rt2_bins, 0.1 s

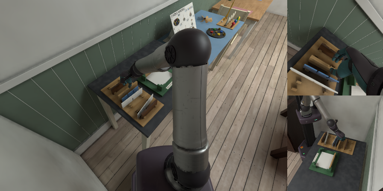R 561 238 101, 0 0 -100, 70 71 0, 26, tips 15 26 124, 24 67 125, 7 67 125, -10 40 66, -21 39 60. Camera 15 152 731, 58 -2 -81, -4 -100 0

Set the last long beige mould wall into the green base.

0 128 128 128 128 128 128 185 128 128 128 128 128 128 128 128 128 128 128 128 128 128 128
